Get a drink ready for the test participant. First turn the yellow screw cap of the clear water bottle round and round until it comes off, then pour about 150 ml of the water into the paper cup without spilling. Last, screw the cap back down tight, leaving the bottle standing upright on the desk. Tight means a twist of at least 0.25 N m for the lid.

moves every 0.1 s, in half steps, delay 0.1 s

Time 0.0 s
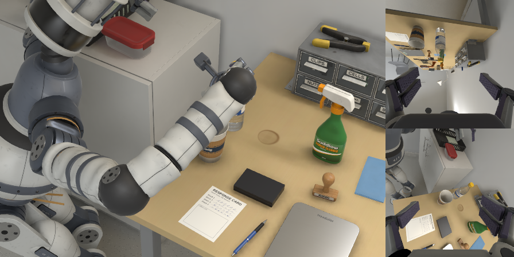C542 R514704514487565575574456551120e473694434 L482711616579555472535497594120e395720665

hold
R502500503 L503502501495498503500
R503500510497502499500 L509504499487494505500
R506502519493506500500e512496514 L518510499474488510500
R509502532488508500500e519494521 L525516499461482516500
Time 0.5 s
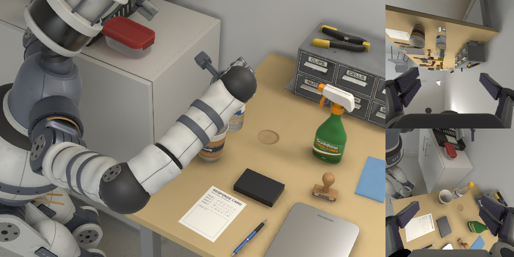C542 R515704515488566574574457551120e474694434 L484711616578556471532504595120e395720665

R513504539488510500500e526490529 L531522498452478521500
R515502542488510500500e523484533 L535528496447476524500
R515502542488510500500e524486534 L534530494445474525500
R514500545488510500500e526488538 L534532494444474527500
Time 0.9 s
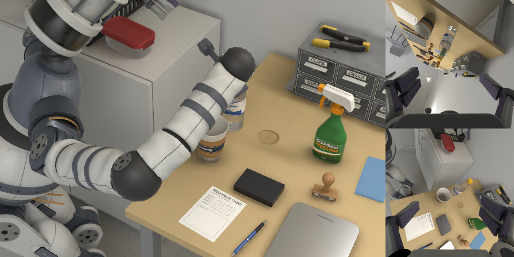C542 R517704523492573568578462550120e478692440 L490716615574556464514540591120e398719665

R513500543488510500500e525490539 L533534497445474529500
R515500542488510500500e521486541 L532536495446474531500
R516500544489510497500e515480542 L532536495446474531500
R514498545489510497500e511476542 L531536494449474532500
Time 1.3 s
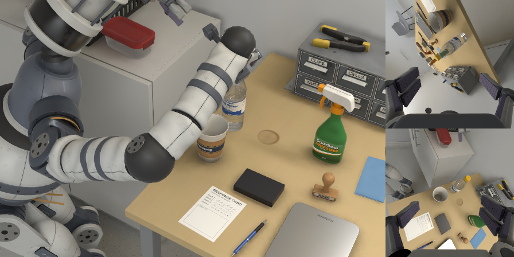C542 R520704532496578562581466548120e484689448 L497723614569556455486571569120e401719665

R513500543489512497500 L531540494448474534500
R513498543490512499500 L531538494451474535500
R513498543490510499500 L530540492450474538500
R513498543490510499500 L529540490450476538500
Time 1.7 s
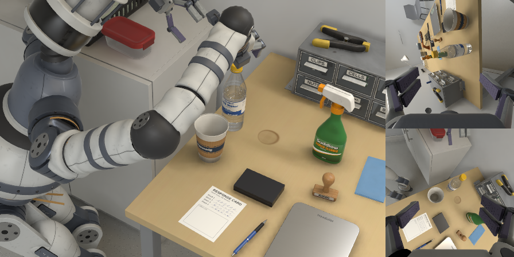C542 R523704541501583556584469544120e486684458 L503731613564556447457583535120e405719666

R513498543491510496500 L529538490453476539500
R513498543491510496500 L529538490454476540500
R515498542489510497500 L527540487455474542500
R516498544489512497500 L527540487456474544500
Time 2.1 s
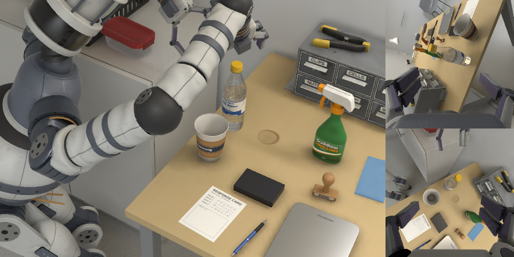C542 R526704550506587549587471541120e487679469 L510739611558554439431572498120e411718665

R514498545491512496500 L528542484459476545500
R513500543491512496500 L527540480459478545500
R515500542489512497500 L526542478459478545500
R515500542489512497500 L525540476461476545500
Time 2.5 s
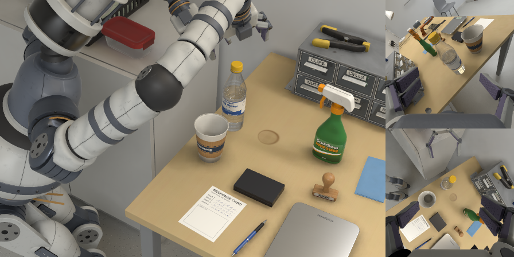C542 R529703559511590541590473536120e486676482 L515747607552552432415541467120e419718665

R513502539491510496500 L524538474467480542500
R512502532493510495500 L522532474473484537500
R510502522 L516526479480488525500
R506500515496504498500 L512518484488492516500
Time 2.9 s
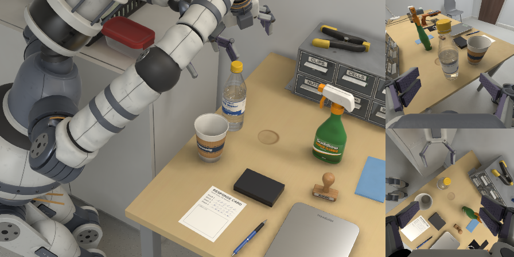C542 R532704566515593534592474531120e485676496 L520755602546551427413507450120e428719663

L507512492493494508500
hold
R500502500
hold
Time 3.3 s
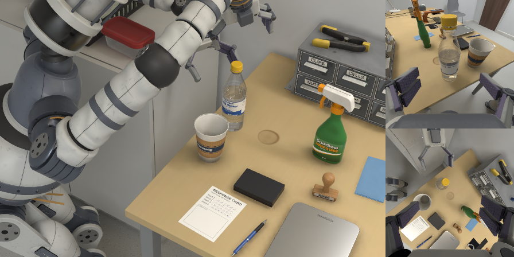C542 R532704567516593533592474530120e485676500 L521757600545550426415500447120e431720662

hold
L507506489500500500480
L515516478
L523526464
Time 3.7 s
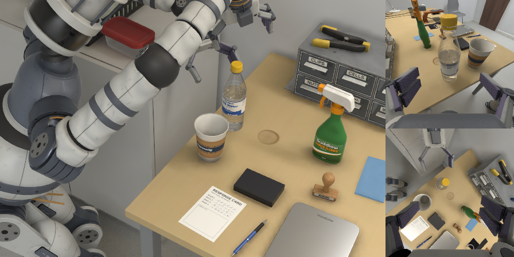C542 R532704567516593533592474530120e485676499 L522758599546550426415500447120e431720662

L530532455
L533536449
L533536449
L529532454
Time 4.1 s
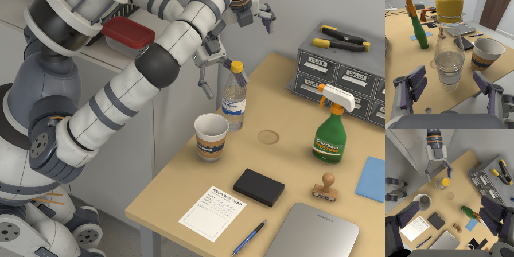C542 R532704567516593533592474530120e485676499 L528764590545550426415499448100e440721658

L524526461
L516518472
L512510484
hold
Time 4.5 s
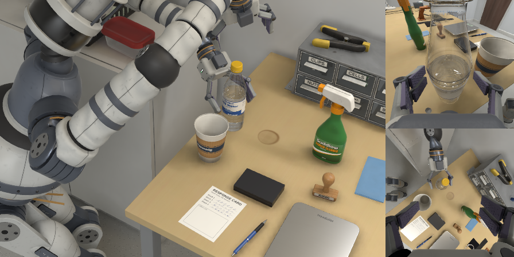C542 R532704567516593533592474530120e485676499 L532769582545550426415500448100e447723654

L502502499
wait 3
L500500500500500500460
L500500500500500500460
L500500500500500500460
hold
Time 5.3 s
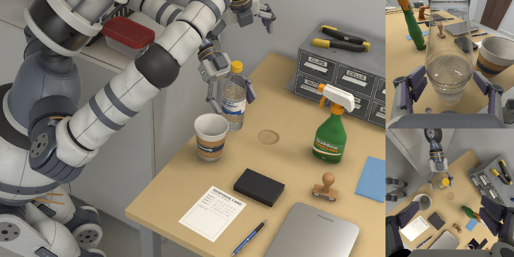C542 R532704567516593533592474530120e485676499 L533769582546550426415500447100e448724653

L500500500500500500460
L500500500500500500474
hold
hold
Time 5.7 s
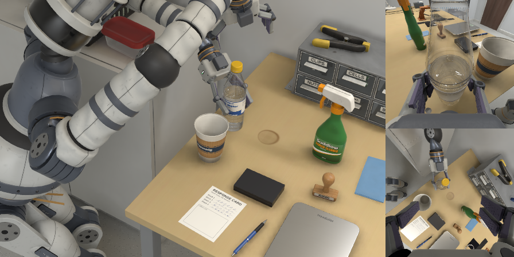C542 R532704567516593533592474530120e485676499 L533769582546550426415500447061e448724653

hold
hold
L499496498
L499492498
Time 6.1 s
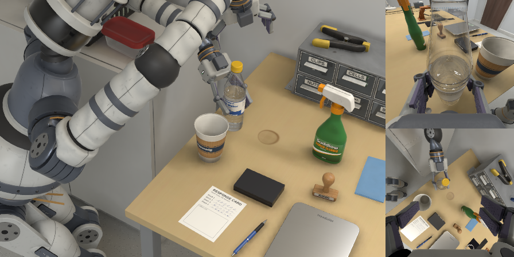C542 R532704567516593533592474530120e485676499 L533769582546550426415500447058e448724653

L500482500
R500498500 L501470502
L500462500
L498462501
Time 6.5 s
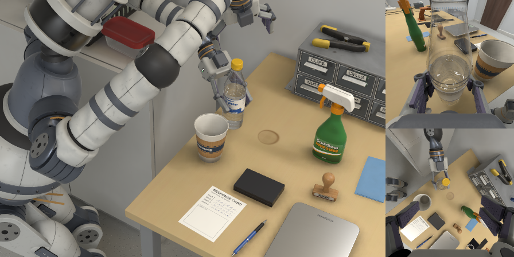C542 R532704567516593533592474530120e485676499 L533766582546550426415500447058e448722653

L498470501
L500482500
L502492499
L500496500
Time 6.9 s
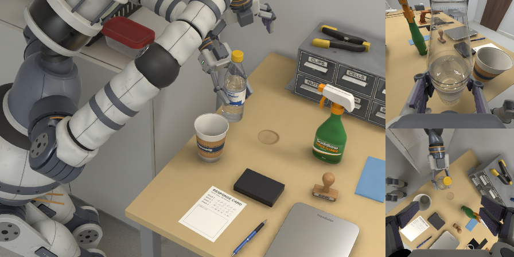C542 R532704568516593533592474530120e485676500 L533761582546550426415500447058e447719654

hold
hold
hold
R500504500500500500460e505506497 L503498501503504498500
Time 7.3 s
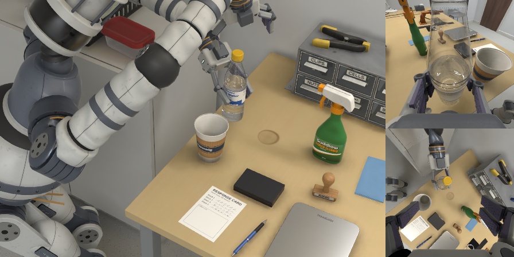C542 R532704568516593533592474530120e485676500 L533760582546550426415500447058e447719654

R501508502500500500460 L508496502508506498500
R503516505500500500460 L514492504516510495500
R502522508 L517490506519512494500
R503530510 L521492509523516492500
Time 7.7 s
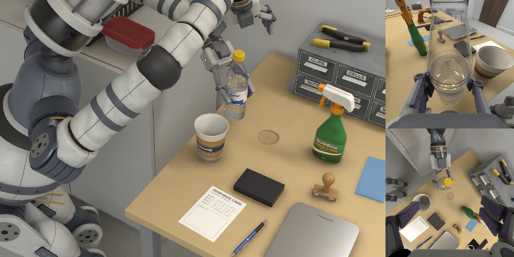C542 R533705568516593533592474530120e485677499 L534760582543553427413504451058e449717652

R506532510502500499460 L522496510524518493500
R507532512502500499468 L524498509526520492500
R504532511 L523500508523518492500
R504534511 L520502507521518493500
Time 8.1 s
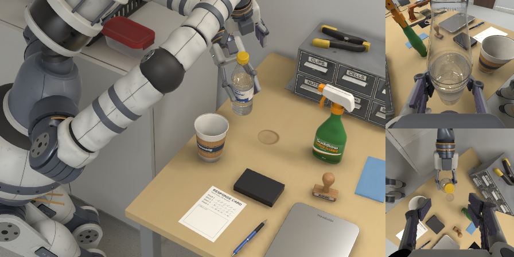C542 R534712570516593533592473530080e487679499 L539759584537563432408516465058e455714647

R505534513 L517502506518516494500
R507534512 L514502504514512496500
R504534511 L508502502508506498500
R504534511 L504500502503502498500
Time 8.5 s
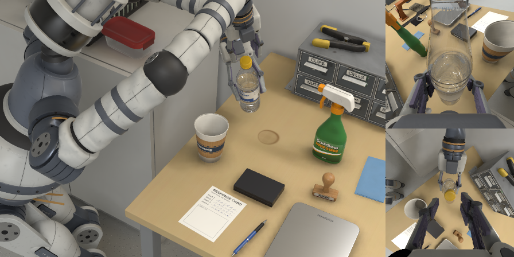C542 R535719573516593533592473530048e489681499 L542760585532570436405523478058e460713642

R504530511e512516505
R505526509
R503520505
R502512503500500500500
